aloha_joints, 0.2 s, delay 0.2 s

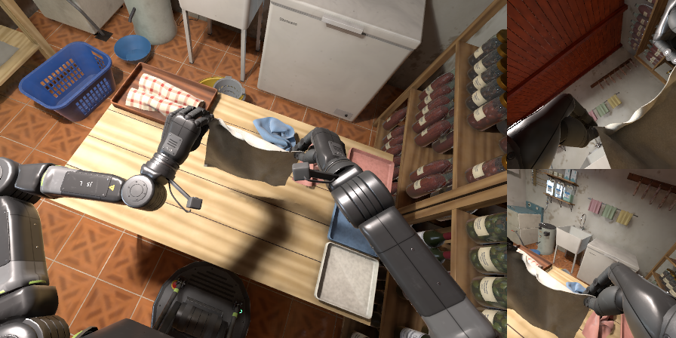R joints 139 39 -124 100 97 -37 59, 546 -105 358, 17 36 -92, 96 14 23, 0, tips 15 39 125, 23 48 125, 5 48 126, -13 47 122, -28 49 109. L joints 86 49 -80 128 -7 -69 86, 542 123 356, 88 -13 -45, -45 7 -89, 0, tips 16 -40 125, 17 -52 126, 4 -47 125, -13 -47 122, -27 -49 109. Torso joints 331. Base. Camera 251 -48 858, 39 5 -92, 34 -93 9
[1.496, 0.861, -1.392, 2.228, -0.122, -1.206, 1.504, 0.00, 0.016, -0.040, 0.125, 0.017, -0.052, 0.126, 0.004, -0.047, 0.125, -0.013, -0.047, 0.122, -0.027, -0.049, 0.109, 2.430, 0.684, -2.166, 1.741, 1.700, -0.643, 1.034, 0.00, 0.015, 0.039, 0.125, 0.023, 0.048, 0.125, 0.005, 0.048, 0.126, -0.013, 0.047, 0.122, -0.028, 0.049, 0.109, 0.331, 0.000, 0.000, 0.000]

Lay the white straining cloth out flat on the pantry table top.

[1.363, 0.832, -1.417, 2.220, -0.509, -1.262, 1.602, 0.00, 0.018, -0.064, 0.114, 0.019, -0.037, 0.120, 0.005, -0.041, 0.122, -0.013, -0.047, 0.122, -0.027, -0.049, 0.109, 2.427, 0.680, -2.155, 1.731, 1.736, -0.677, 0.991, 0.00, 0.017, 0.060, 0.117, 0.020, 0.037, 0.121, 0.005, 0.042, 0.123, -0.013, 0.047, 0.122, -0.028, 0.049, 0.109, 0.331, 0.000, 0.000, 0.000]
